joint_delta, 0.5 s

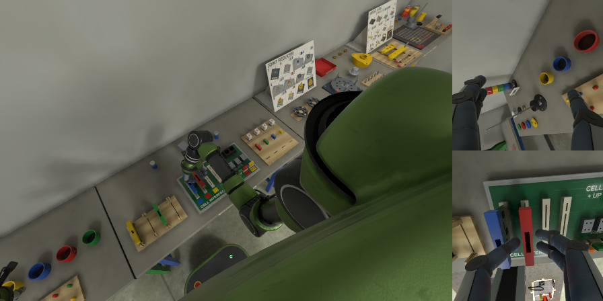R joints 1 5 94 39 -103 97, 472 -167 97, -10 -4 -99, 3 -100 4, 24, tips 0 -20 145, 12 21 146, -12 21 147. L joints 37 1 120 0 -109 0, 473 511 248, 63 47 -62, -50 -37 -78, 126, tips 0 75 145, 12 -74 147, -12 -74 147. Torso joints 775. Base. Head -37 57. Camera 89 -41 927, 43 -33 -84, -60 -80 0

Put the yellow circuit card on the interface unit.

R388512541501527622503t500499500i500501500m500501500 B500500500 E501500
